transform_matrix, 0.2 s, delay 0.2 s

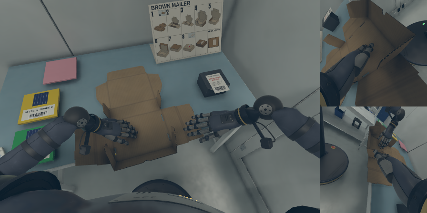R 369 -166 889, 0 5 -100, -9 99 5, 28, tips 56 104 74, 27 140 101, 4 153 102, -18 145 97, -40 123 85. L 327 243 815, -6 23 -97, -35 90 24, 30, tips 56 -104 74, 26 -143 97, 4 -154 102, -18 -145 98, -39 -123 85. Base. Head 7 58. Camera 116 7 1475, 52 6 -85, 12 -99 0
right matrix: -0.996 -0.089 0.004 0.369 -0.088 0.995 0.049 -0.166 -0.008 0.048 -0.999 0.889; gripper: 0.028; thumb: 0.056 0.104 0.074; index: 0.027 0.140 0.101; middle: 0.004 0.153 0.102; ring: -0.018 0.145 0.097; little: -0.040 0.123 0.085
left matrix: -0.933 -0.354 -0.065 0.327 -0.359 0.904 0.230 0.243 -0.023 0.238 -0.971 0.815; gripper: 0.030; thumb: 0.056 -0.104 0.074; index: 0.026 -0.143 0.097; middle: 0.004 -0.154 0.102; ring: -0.018 -0.145 0.098; little: -0.039 -0.123 0.085
base: 0.000 0.000 0.000
head: 0.119 1.018

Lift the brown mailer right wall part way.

right matrix: -0.996 0.088 0.016 0.328 0.089 0.979 0.186 -0.205 0.001 0.186 -0.982 0.841; thumb: 0.056 0.103 0.074; index: 0.026 0.143 0.097; middle: 0.004 0.154 0.102
left matrix: -0.932 -0.343 -0.117 0.322 -0.362 0.881 0.305 0.251 -0.002 0.327 -0.945 0.803; gripper: 0.015; thumb: 0.056 -0.103 0.075; index: 0.027 -0.143 0.098; middle: 0.003 -0.129 0.122; ring: -0.018 -0.144 0.098; little: -0.040 -0.123 0.084
base: 0.000 0.000 -0.001
